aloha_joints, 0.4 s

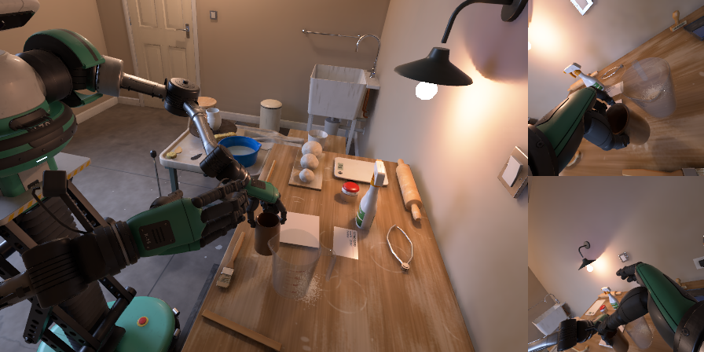R joints 24 37 -11 105 97 -39 21, 537 -120 388, 10 97 -22, 94 -2 34, 96, tips 15 -12 123, 21 106 124, 4 106 125, -13 107 122, -28 104 102. L joints 72 29 -86 84 -151 74 -97, 606 107 142, 14 4 -99, -94 -30 -14, 41, tips 15 -9 125, 16 -86 126, 6 -44 65, -10 -41 57, -21 -40 52. Torso joints 405. Camera 699 -485 684, -16 82 -55, 97 22 6
[1.252, 0.500, -1.496, 1.472, -2.637, 1.286, -1.691, 0.43, 0.015, -0.009, 0.125, 0.016, -0.086, 0.126, 0.006, -0.044, 0.065, -0.010, -0.041, 0.057, -0.021, -0.040, 0.052, 0.423, 0.642, -0.184, 1.831, 1.693, -0.680, 0.375, 1.00, 0.015, -0.012, 0.123, 0.021, 0.106, 0.124, 0.004, 0.106, 0.125, -0.013, 0.107, 0.122, -0.028, 0.104, 0.102, 0.405]

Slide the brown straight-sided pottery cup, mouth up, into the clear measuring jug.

[1.373, 0.613, -1.438, 1.624, -2.510, 1.260, -1.885, 0.27, 0.017, -0.037, 0.121, 0.017, -0.058, 0.122, 0.006, -0.045, 0.062, -0.010, -0.041, 0.056, -0.021, -0.041, 0.051, 0.422, 0.642, -0.183, 1.832, 1.694, -0.681, 0.374, 1.00, 0.015, -0.012, 0.123, 0.021, 0.106, 0.124, 0.004, 0.106, 0.125, -0.013, 0.107, 0.122, -0.028, 0.104, 0.102, 0.405]
